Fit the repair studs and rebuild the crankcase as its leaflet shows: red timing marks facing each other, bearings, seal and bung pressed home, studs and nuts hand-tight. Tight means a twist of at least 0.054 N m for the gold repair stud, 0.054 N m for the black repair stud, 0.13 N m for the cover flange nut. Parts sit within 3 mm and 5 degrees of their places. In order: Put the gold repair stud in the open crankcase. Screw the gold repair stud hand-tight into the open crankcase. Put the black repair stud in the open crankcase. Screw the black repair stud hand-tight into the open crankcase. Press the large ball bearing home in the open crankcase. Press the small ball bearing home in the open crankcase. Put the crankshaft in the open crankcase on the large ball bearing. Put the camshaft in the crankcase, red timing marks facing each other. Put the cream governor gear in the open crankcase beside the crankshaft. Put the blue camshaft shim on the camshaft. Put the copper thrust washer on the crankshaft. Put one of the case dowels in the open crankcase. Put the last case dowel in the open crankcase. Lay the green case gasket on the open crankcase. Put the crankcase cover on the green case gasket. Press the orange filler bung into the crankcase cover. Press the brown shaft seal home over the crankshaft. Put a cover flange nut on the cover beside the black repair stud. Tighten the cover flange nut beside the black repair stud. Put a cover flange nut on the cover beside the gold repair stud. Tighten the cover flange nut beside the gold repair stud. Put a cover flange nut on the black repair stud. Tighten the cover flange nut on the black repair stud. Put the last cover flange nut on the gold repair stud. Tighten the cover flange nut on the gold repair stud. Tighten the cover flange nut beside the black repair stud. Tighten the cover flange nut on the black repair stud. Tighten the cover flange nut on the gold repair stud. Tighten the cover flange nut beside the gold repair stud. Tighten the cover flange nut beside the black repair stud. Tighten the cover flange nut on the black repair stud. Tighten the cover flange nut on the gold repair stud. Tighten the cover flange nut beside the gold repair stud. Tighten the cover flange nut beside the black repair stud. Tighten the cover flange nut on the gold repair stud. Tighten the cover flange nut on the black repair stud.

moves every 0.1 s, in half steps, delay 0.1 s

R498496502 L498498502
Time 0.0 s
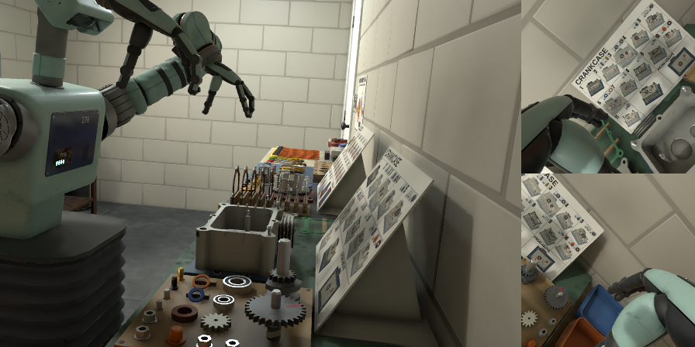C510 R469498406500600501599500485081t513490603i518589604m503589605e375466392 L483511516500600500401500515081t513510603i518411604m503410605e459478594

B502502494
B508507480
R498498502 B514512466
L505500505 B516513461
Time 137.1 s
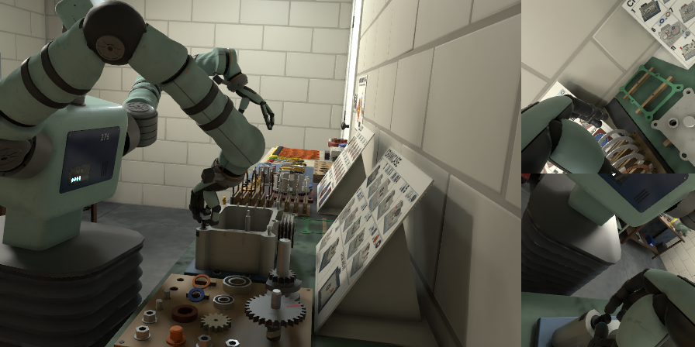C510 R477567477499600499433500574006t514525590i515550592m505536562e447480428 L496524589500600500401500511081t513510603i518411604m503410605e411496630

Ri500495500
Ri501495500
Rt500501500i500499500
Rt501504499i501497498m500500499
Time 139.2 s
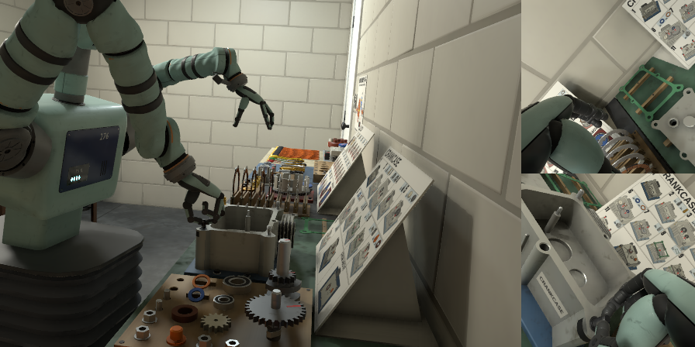C510 R478567476500600501600500504001t514527590i516544592m505538553e435466430 L496524589500600500401500511081t513510603i518411604m503410605e411496630

R492498499498612500500
R494498500498610500500
R494498502500606500500
R494498502500568500500
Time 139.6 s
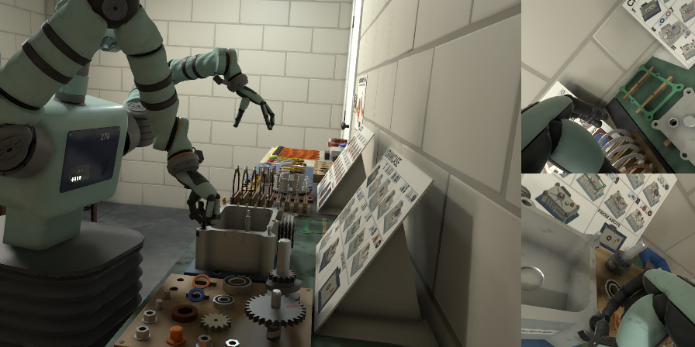C510 R477567475500600500568500427001t515527590i516544592m505538553e438465452 L496524589500600500401500511081t513510603i518411604m503410605e411496630

R498498502500524500500
hold
hold
hold
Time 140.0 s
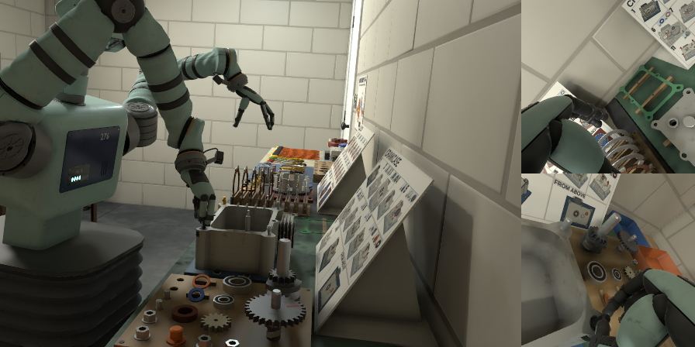C510 R477567475501600500543500410001t514528590i516545592m505538553e437466460 L496524589500600500401500511081t513510603i518411604m503410605e411496630

hold
R498498500500498500500t501505498i501495497
R498498500500488500500t500501500i500499500
R500498500502452500500t500499500i500501500
R502498500502414500500t500498500i500502500e505498423
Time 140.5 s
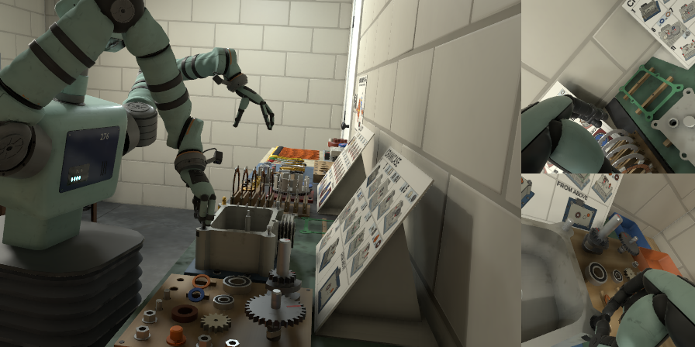C510 R477567475500600500547500411001t515528590i516545592m505538553e437466459 L496524589500600500401500511081t513510603i518411604m503410605e411496630

R502498500500394500500t500497500
R500498498500390500500t500497500i500502500
R498496500502390500500t500495501i499507500m500499503
R498498502502388500500t500498500m500500505
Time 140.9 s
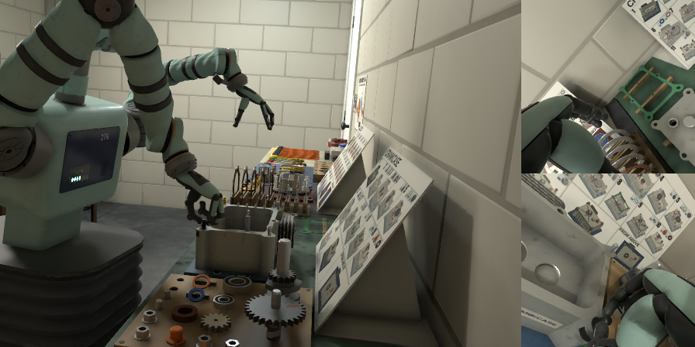C510 R478567476500600500594500467005t514525590i516547592m505538553e438467438 L496524589500600500401500511081t513510603i518411604m503410605e411496630

R498498500502388500500t500501500m500500506
R498498500502390500500m500500505e477524421
R498498502502394500500m500500505
R500496504502398500500t500501500
